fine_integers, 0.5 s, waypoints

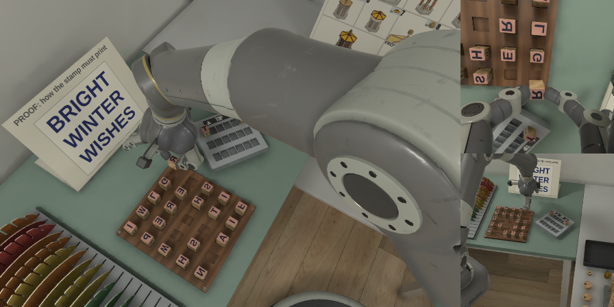R 675 162 75, 6 4 -100, 86 50 7, 17, tips 0 -21 175, 30 106 171, 0 18 177, -30 106 171. Camera 310 263 749, 40 -28 -87, -51 -86 5
67516,16248,7477,15498,26939,975,1658,0,-2139,17512,3034,10566,17123,0,1849,17704,-3034,10607,17129

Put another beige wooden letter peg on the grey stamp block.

69738,7782,8931,18949,24596,817,192,0,-1100,17113,3034,10141,17381,0,315,17168,-3034,10392,17277
